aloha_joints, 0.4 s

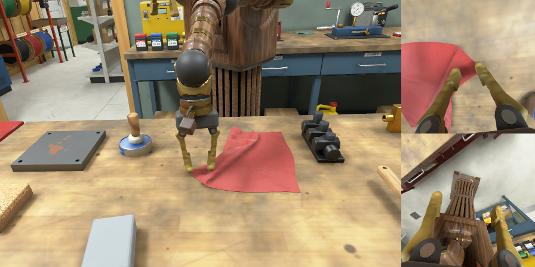R joints 131 10 76 100 128 80 -99, 364 20 296, 0 0 -100, 0 -100 0, 100. L joints 94 3 -47 43 50 -56 17, 620 451 24, 10 13 -99, 79 -61 -1, 30. Torso joints 474. Camera 967 849 382, -59 -66 -47, -73 68 -4
[1.648, 0.055, -0.817, 0.754, 0.870, -0.974, 0.302, 0.30, 2.283, 0.178, 1.322, 1.739, 2.238, 1.389, -1.733, 1.00, 0.474]

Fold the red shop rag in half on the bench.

[1.642, 0.059, -0.806, 0.775, 0.874, -0.945, 0.282, 0.20, 2.282, 0.176, 1.322, 1.737, 2.239, 1.390, -1.733, 1.00, 0.474]
